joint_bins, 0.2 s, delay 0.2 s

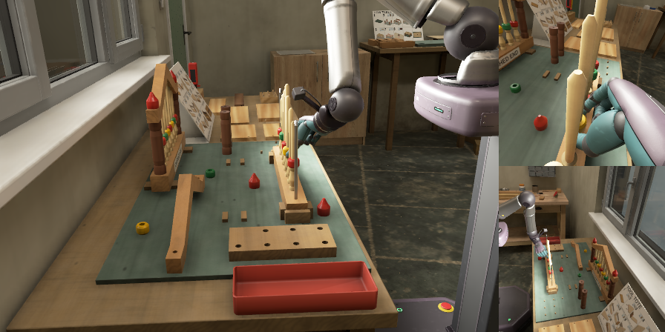R joints 26 61 31 127 60 -79 27, 449 -122 135, 51 -17 -84, -9 -98 15, 13, tips 17 26 124, 15 63 125, 7 44 65, -10 42 58, -21 41 53. Torso joints 731. Base. Camera 583 987 510, -2 -94 -35, -100 3 -3

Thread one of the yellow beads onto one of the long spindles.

128 128 128 128 128 128 128 27 127 124 129 128 132 129 128 128 128 128 128 128 128 128 128 128 128 128 128
